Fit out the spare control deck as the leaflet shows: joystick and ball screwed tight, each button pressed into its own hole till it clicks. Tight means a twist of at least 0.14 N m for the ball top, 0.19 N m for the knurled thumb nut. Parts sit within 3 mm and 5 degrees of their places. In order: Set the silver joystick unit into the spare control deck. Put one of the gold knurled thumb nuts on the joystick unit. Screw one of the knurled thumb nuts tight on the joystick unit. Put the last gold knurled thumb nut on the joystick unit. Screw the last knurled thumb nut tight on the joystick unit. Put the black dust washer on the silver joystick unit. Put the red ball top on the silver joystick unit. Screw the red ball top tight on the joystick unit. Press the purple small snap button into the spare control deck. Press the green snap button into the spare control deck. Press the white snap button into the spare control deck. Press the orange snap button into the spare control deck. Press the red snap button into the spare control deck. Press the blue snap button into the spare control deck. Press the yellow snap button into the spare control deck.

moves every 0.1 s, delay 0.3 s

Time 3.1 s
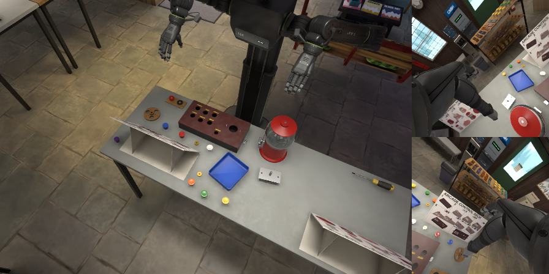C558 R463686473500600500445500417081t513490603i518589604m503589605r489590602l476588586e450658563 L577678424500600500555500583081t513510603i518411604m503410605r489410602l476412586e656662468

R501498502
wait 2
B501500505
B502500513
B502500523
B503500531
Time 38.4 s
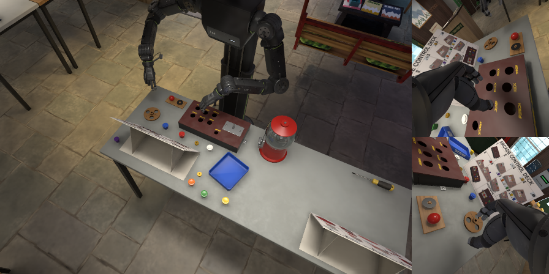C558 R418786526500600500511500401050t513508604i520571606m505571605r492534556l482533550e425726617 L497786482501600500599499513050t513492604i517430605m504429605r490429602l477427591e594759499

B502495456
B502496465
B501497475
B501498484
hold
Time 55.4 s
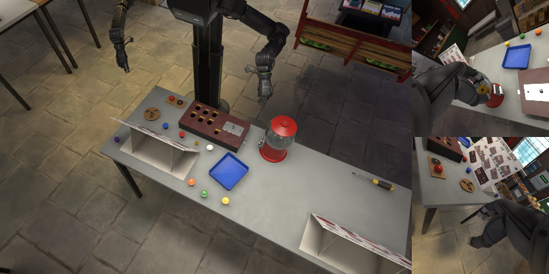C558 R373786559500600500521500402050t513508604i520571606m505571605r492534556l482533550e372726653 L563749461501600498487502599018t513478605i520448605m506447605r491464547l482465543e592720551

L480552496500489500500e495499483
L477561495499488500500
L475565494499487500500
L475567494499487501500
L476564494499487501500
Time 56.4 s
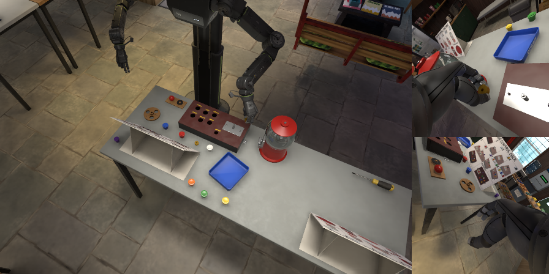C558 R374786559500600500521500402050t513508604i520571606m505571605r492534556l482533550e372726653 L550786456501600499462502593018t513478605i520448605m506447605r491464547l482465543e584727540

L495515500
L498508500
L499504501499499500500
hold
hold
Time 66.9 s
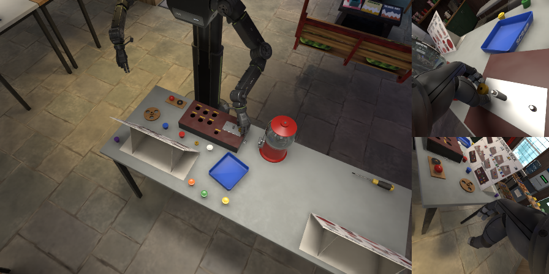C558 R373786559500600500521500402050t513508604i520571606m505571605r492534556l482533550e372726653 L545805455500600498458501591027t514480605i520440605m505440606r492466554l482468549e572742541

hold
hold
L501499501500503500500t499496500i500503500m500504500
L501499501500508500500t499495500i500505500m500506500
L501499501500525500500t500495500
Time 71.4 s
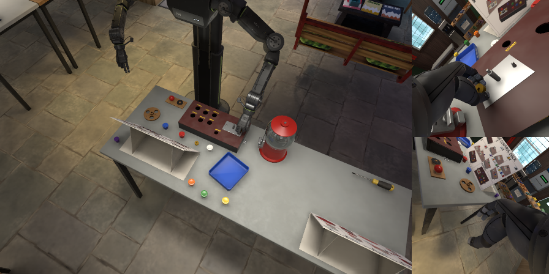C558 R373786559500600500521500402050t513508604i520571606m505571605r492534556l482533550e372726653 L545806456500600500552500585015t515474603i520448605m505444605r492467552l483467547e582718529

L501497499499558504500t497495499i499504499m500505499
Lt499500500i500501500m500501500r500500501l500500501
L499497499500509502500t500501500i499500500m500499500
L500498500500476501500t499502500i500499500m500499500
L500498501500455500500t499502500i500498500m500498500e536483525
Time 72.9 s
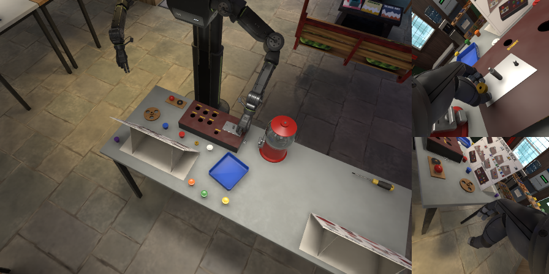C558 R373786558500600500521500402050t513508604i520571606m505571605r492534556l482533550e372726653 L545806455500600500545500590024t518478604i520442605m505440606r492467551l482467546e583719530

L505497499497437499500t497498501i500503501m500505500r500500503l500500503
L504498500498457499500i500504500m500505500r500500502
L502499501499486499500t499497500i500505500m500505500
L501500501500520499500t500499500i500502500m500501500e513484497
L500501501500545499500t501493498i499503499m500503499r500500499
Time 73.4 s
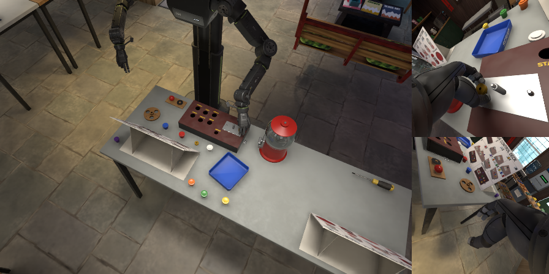C558 R373786559500600500521500402050t513508604i520571606m505571605r492534556l482533550e372726653 L545805455499600499475501597026t514479604i520441605m505441605r492466554l482467548e576737540

L499501502500561500500t501487497i499505499m500505498r500500497l500500498
L499500502500564501500t501485495i499506498m500507497l501500498
L501498501500556501500t501487496
L504497500499545501500i499506498m500509497r500500498l501500498
L506497499498537500500i499503500r500500498
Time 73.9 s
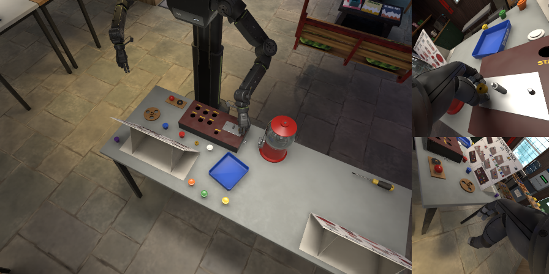C558 R374786559500600500521500402050t513508604i520571606m505571605r492534556l482533550e372726653 L545806455501600499494501600019t513476604i520445605m505444605r492466554l482467549e579733539

L505497498498536500500t501488497r500500498l500500498
L504497498499543500500i500504499r500500498l500500498
L502497499499552501500t497489497m500509497r500500498
L502497499499561502500t494489497i499506498r500500498l500500498
L501498499499564503500
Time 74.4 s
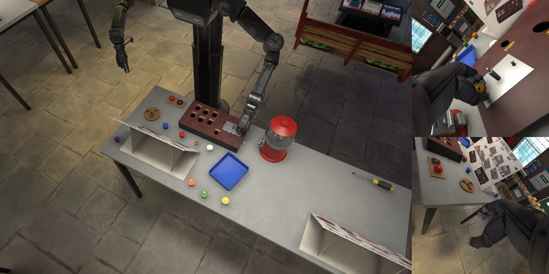C558 R373786559500600500521500402050t513508604i520571606m505571605r492534556l482533550e372726653 L545806455500600500556500583016t516474604i520447605m505444605r492466551l483467546e582718529

L499497500500551503500
L499497500500532503500t492490497r500499499l500499499
hold
hold
hold
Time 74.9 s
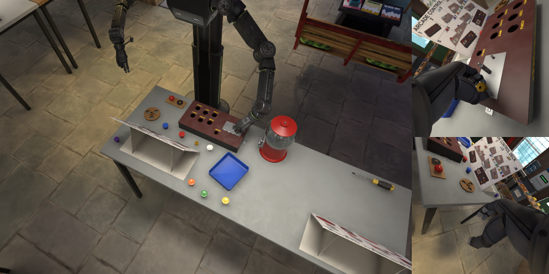C558 R373786559500600500521500402050t513508604i520571606m505571605r492534556l482533550e372726653 L546806455500600499597500525016t517474604i520445605m505444606r492466549l482467544e571729524

Lt494488496i499506498r499499499l500499499
hold
Lt495491497i499504499m500508497
L500498500500498500500t498496499i499501500m500503499r501500500
L500498500500493500500t500501500i500499500m500499500r501501501l500501501
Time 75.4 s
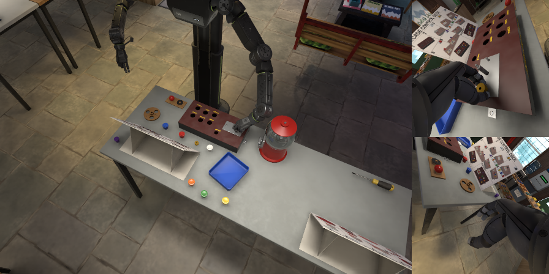C558 R373786559500600500521500402050t513508604i520571606m505571605r492534556l482533550e372726653 L546806455498600499599502513017t515475605i520446605m505444606r492465548l482465543e567730521

L500498500500476500500t500501500i500499500m500498500
L500499500501458500500t499502500i500498500m500498500
L500499501501447500500t499501500i500498500m500497500
L500498502500445501500t499503500i500497500m500496500
L499498503499448501500t500503500m500497500
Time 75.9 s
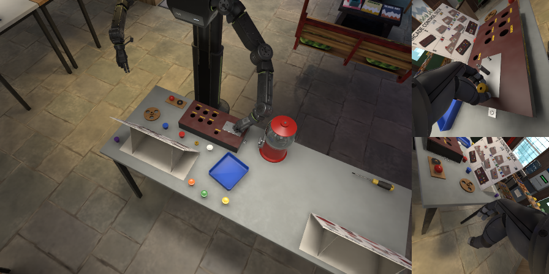C558 R373786559500600500521500402050t513508604i520571606m505571605r492534556l482533550e372726653 L546805455499600499598501520021t516477605i521444605m506443606r492466548l481466543e569729523

L498498503499454502500i499498500m500499500
L496498503498460503500i499500500
L496498502498464503500
L496498502499464502500t499501500r500500502l501501502
L497499501499455501500r500501503l501501503e496537526
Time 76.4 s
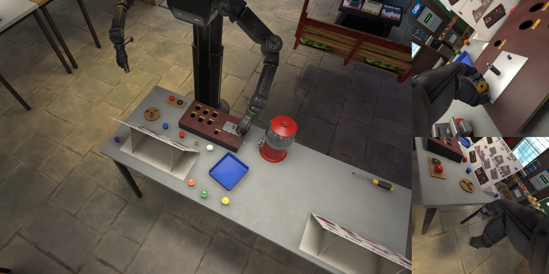C558 R374786559500600500521500402050t513508604i520571606m505571605r492534556l482533550e372726653 L546806455502600500564499577028t515480605i521440606m506439606r492466548l481466543e581721530

L500498499498444500500t498500500m500501500r500501503
L503497498498434499500t499500500
L505497499498432499500t499497500i500504500m500504500r499500505l500500504
L504497500498450499500t500496499i500502499m500503499
L503498501498476499500t500492498i500504499m499504498r500499502l500500502
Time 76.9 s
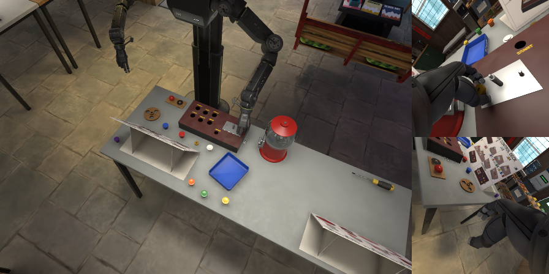C558 R374786559500600500521500402050t513508604i520571606m505571605r492534556l482533550e372726653 L544806456499600501516500599028t514481605i520440606m506440606r492467551l482467546e582726535

L502499502499510499500t500498500i500503500m500503500r500499501l500500501e508491500
L501500502500538499500t499502500m500504500
L500500502501558500500i500504500m500499500
L499500502501565500500t500495499i500501499m500501499
L501499502500558501500t501489498i499504499m500504498r500500497l500500498
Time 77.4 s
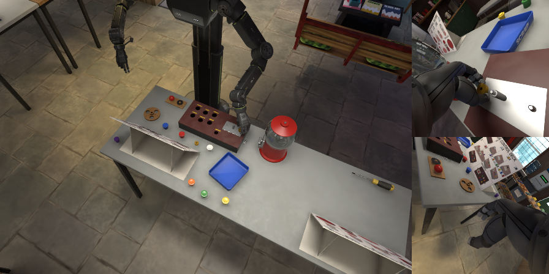C558 R373786559500600500521500402050t513508604i520571606m505571605r492534556l482533550e372726653 L545805455500600498463502593021t513477604i520444605m505444605r492466555l482467549e574739540

L503497501499547501500t501485496i499505498m500508497l501500498
L506496500498538501500
L506496498498534501500i500504499m500509498r500500498l501500498
L505496497498538500500m500509497r500500498
L504496497499547500500t498490497r500500498l500500498
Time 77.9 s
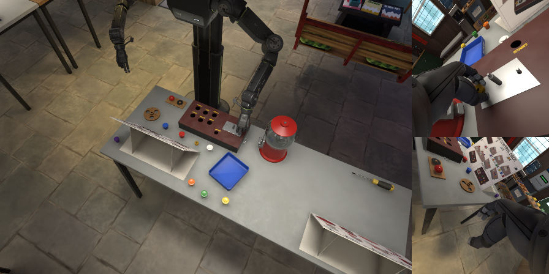C558 R374786559500600500521500402050t513508604i520571606m505571605r492534556l482533550e372726653 L544806456500600500536500593016t514474604i519448604m505443605r492466553l482467548e583722532

L502496498499556502500t495490497r500500498l500500498
L502497498499564503500
L501497499499558504500t497494499i499503499m500505499
L499497499t500499500i500501500m500501500r500500501l500500501
L499497499500509502500t500501500i500500499m500499500
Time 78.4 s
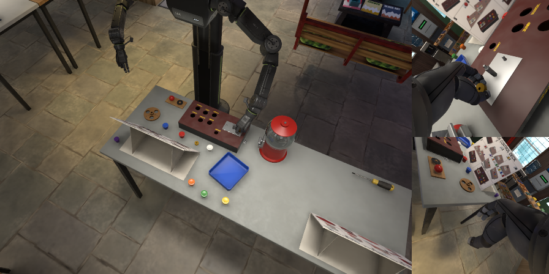C558 R373786559500600500521500402050t513508604i520571606m505571605r492534556l482533550e372726653 L545806456502600501579498561015t517473604i521447605m506444605r492466551l482467546e579723529

L500498500500476501500t499501500i500499500
L501498501500455500500t498502500i500498500m500498500
L501498502499447500500i500498500m500497500
L499498502499447501500t499502500i499499500m500498500e530467511
L499499501499452501500t500501499
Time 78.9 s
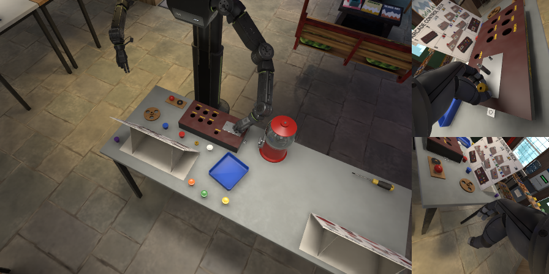C558 R373786558500600500521500402050t513508604i520571606m505571605r492534556l482533550e372726653 L546806455499600500597501526020t519476604i521445605m506443605r492466551l482467546e571729524

L498499502499459502500
L497498503499464503500e508486501
L497498503499468503500i500501499
L498498502499466502500
L499498500499457500500t498502501i500499500r500500502l500500501
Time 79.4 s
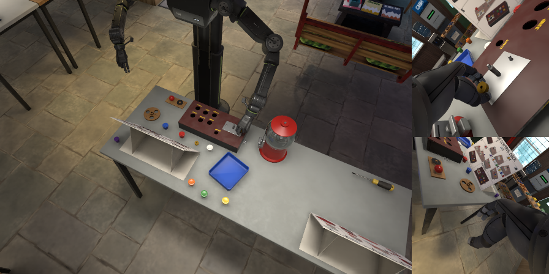C558 R373786559500600500521500402050t513508604i520571606m505571605r492534556l482533550e372726653 L546806455502600500560499580024t517478604i520442605m506440605r492466551l482467546e581718528

L501498498498445499500t497503501i500498501r500500503l500500502
L503497497498435499500t497502501
L504497498497433499500t497499501i500502501m499503500r500500503l500500503
L504497500497450499500t498499500i499501500m499502500
L502498501498476499500t499493499i499504499m500504499r500499500l500500501
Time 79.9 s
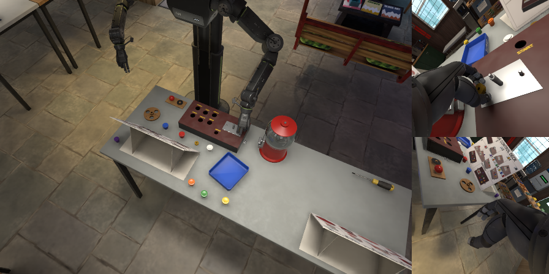C558 R374786559500600500521500402050t513508604i520571606m505571605r492534556l482533550e372726653 L544806456500600501516499599026t516479604i520442605m506440605r492466553l482467547e582724534

L501500502499510499500t499496500i500505500m500505500r500500501
L501501501500539499500t500501500i500505500m500505500
L501501502501558500500t500498500i500500499m500500499
L500500503501565500500t501492498i499502499m500502499r500500498
L501499502500557501500t501486496i499505498m500505497l501500498
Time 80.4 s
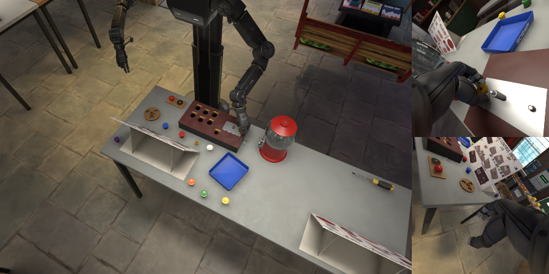C558 R373786559500600500521500402050t513508604i520571606m505571605r492534556l482533550e372726653 L545805455500600498463502593021t513477604i520444605m505444605r492466555l482467550e575737538

L503498501499546501500i499506498m500508497r500500497
L504498500498536501500t500489497i499506498m500509497r500500497
L505497499498531500500m500508498l500500498
L504497498498532500500i500504499m500509497r500500498e495508498
L503498498499541500500t498489497r500500498l500500498
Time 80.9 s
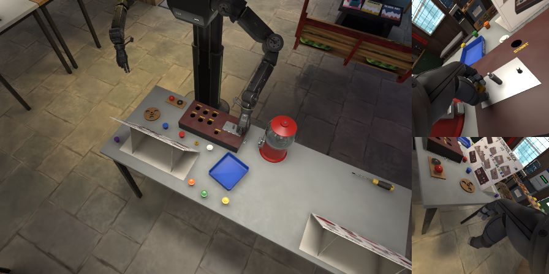C558 R374786559500600500521500402050t513508604i520571606m505571605r492534556l482533550e372726653 L544806456500600500535500594016t514474604i519447604m505443605r492466554l482467548e582720531

L502497499499552501500
L501498499499561503500t495489496r500500498l500499498
L501498499499563503500t496492497i499504499m500506498l500500499
L500497499500546503500t498497499i499502499m500502499r499500500
L499497500500522502500t500501500i499500500m500499500r500500501l500500501
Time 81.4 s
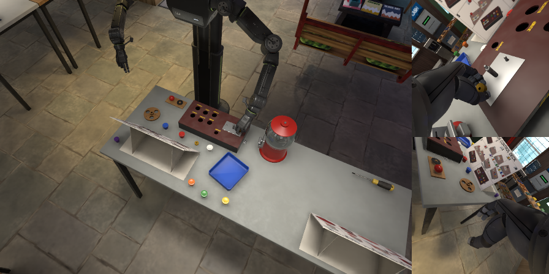C558 R373786559500600500521500402050t513508604i520571606m505571605r492534556l482533550e372726653 L545806455502600500575499566016t517474604i520447605m505445605r492467550l482467546e580722529

L500497500500488501500t499501500i500499500l500500501
L501498501500462500500t498502500i500498500m500498500
L501498502500449500500t498502500i500498500m500497500e538478524
L500498503500447501500i500499500m500498500
L499498503499450501500i500499500
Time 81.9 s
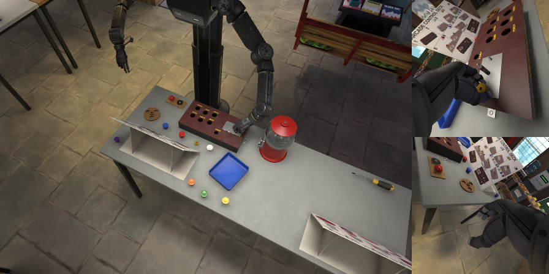C558 R373786558500600500521500402050t513508604i520571606m505571605r492534556l482533550e372726653 L546806455499600499598501522020t519477604i520445605m505444605r492467550l482466545e570729523

L499499502499456502500
L498498502499463502500i500500499
L497498503499468503500i500501499
L497497502499470502500i500501500
L497498502499466502500e502523519
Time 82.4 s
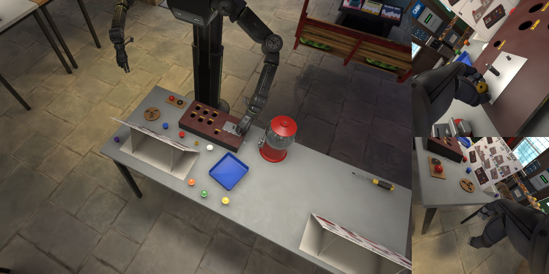C558 R373786559500600500521500402050t513508604i520571606m505571605r492534556l482533550e372726653 L546806455502600500564499577024t517478604i520441605m505441605r492467550l482467546e581719528

L499499500499455500500
L501499499498442500500
L504498498498433499500
L505497499498436499500
L504497500498454499500
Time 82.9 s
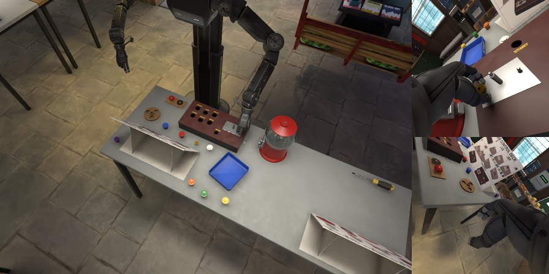C558 R374786559500600500521500402050t513508604i520571606m505571605r492534556l482533550e372726653 L544806456499600500525500597024t517478604i520442605m505441605r492467550l482467546e583721532

Lt499501500r500500501l500500501
Lt498502500i500499500r500500502
L501500501500496499500t497502500i500498500m500499500l500500502
Lr500500502l500500502
L501500501t498501500m501499500r499500503l500501503
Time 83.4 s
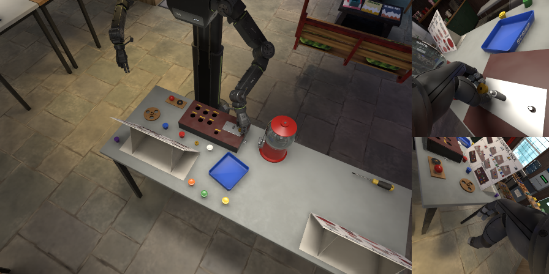C558 R373786559500600500521500402050t513508604i520571606m505571605r492534556l482533550e372726653 L545805455500600498457501590024t517479604i520443605m505441605r492467550l482467546e574738538

L501500501500501500500t498496500i499504500m501504500r499500503
L500500501500503500500
L500499501500512500500m500505500e509489498
L500499501500531500500t500501500i500504500m500505500
L500500501500549500500t501497500i500501500m500501500
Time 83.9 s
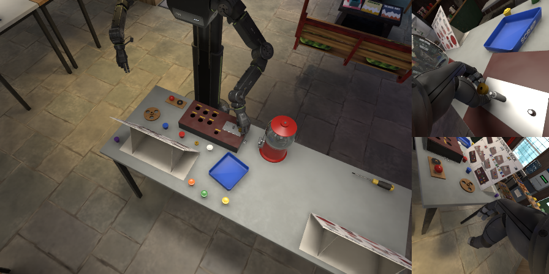C558 R373786559500600500521500402050t513508604i520571606m505571605r492534556l482533550e372726653 L545805455501600498454502589026t513480604i520441605m505441605r491467554l482467549e573739538

L500500502501562500500t501490498i500503499m500503498r500499498l501499499
L500499502500564501500t501485496i499505498m499506497r500500497l501499498
L501498502500554501500i499506498
L503498500499542502500i499506499m500510497r500500498l501500498
L504497499498533501500m501508498r500500498l500500498
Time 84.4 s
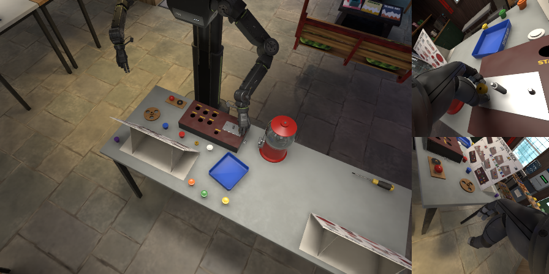C558 R374786559500600500521500402050t513508604i520571606m505571605r492534556l482533550e372726653 L545806455501600499494501600020t513477604i520445605m506444606r491466555l482467550e580730536

L505497498498529500500r500500498
L503497498498532500500e495510501
L502498499499542500500t497489497m500509497r500500498l500499498
L501498499499552501500
L501498500499561502500
